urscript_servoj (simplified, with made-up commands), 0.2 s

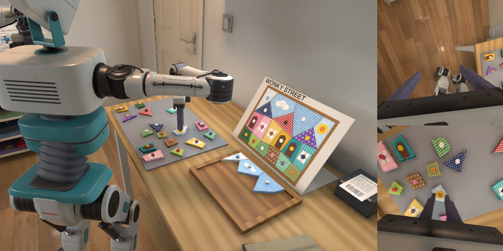R joints 100 93 -109 131 -96 84 -57, 300 -381 832, 0 0 -100, 100 10 0, 30. L joints 116 66 -84 122 -64 109 -89, 332 280 1045, 0 0 -100, 50 -87 0, 128. Torso joints 308. Base. Camera -713 -571 1451, 85 13 -52, 15 -99 0
right: servoj([1.7385, 1.6175, -1.8969, 2.2855, -1.6826, 1.4576, -0.9951])
right: rq_move(195)
left: servoj([2.0325, 1.1485, -1.4715, 2.1272, -1.1209, 1.9012, -1.5528])
left: rq_move(0)
set_torso([0.308])
set_base([0.000, 0.000, 0.0000])

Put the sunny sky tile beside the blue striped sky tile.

right: servoj([1.7068, 1.6121, -1.9179, 2.2770, -1.7154, 1.4139, -0.9924])
set_base([0.000, 0.000, -0.0002])
